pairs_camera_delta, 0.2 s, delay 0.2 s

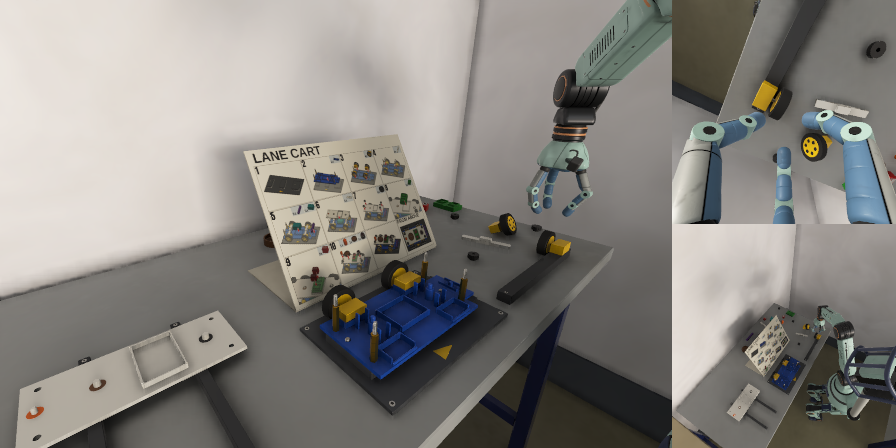R 493 -40 757, 0 93 37, -64 -28 72, 48, tips 0 -32 146, 28 16 146, -27 16 146. Base. Camera 360, 0 -93 -37

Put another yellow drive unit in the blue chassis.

position x=+0 y=+11 z=+4 rotation rx=-0.4 ry=+0.2 rz=-0.3 grip=+1 thumb thumb_x=+0 thumb_y=+0 thumb_z=+0 index index_x=-1 index_y=+0 index_z=+0 middle middle_x=+0 middle_y=+0 middle_z=+0
